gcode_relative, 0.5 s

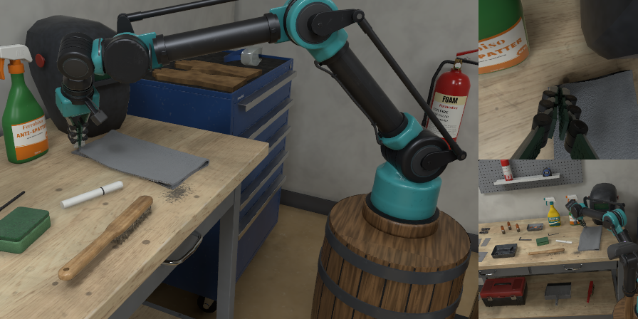R 975 321 940, 35 -29 -89, -49 -87 9, 2. Camera 220 1133 1370, 34 -85 -41, -92 -39 5

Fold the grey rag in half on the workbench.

G91 G1 X2.0 Y2.4 Z-6.1 A0.0 B0.0 C0.0 S18.2
